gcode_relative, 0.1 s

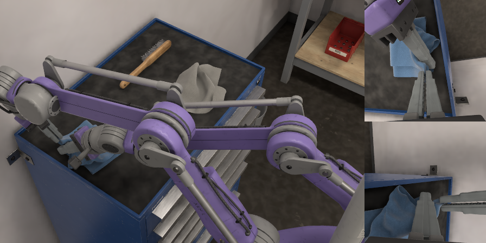R 374 588 982, 42 63 -66, 53 42 74, 0. L 392 598 1020, 8 -29 -95, -61 75 -28, 3. Camera -391 416 1974, 63 -13 -77, -18 -98 2

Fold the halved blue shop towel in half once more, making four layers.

T1 G91 G1 X-5.2 Y-1.9 Z6.5 A0.2 B0.7 C1.2 S0.0
T2 G91 G1 X0.0 Y0.0 Z0.0 A0.0 B0.0 C0.0 S3.4
